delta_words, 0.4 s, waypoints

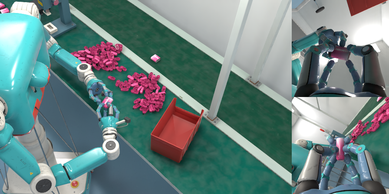R -129 1226 954, -14 -7 99, -33 95 2, 19, tips 0 -15 120, 16 0 121, 0 18 122, -18 0 122. L -142 1226 988, 52 -10 -85, 82 32 47, 43, tips 0 28 123, 28 0 123, 0 -28 123, -28 0 123. Camera 1376, 3 77 63, 100 -3 0

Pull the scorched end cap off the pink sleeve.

R right 0 close 15t500514492i478500486m497476485r526500483 L down 1 close 29t500484500i485500500m500515500r515500500
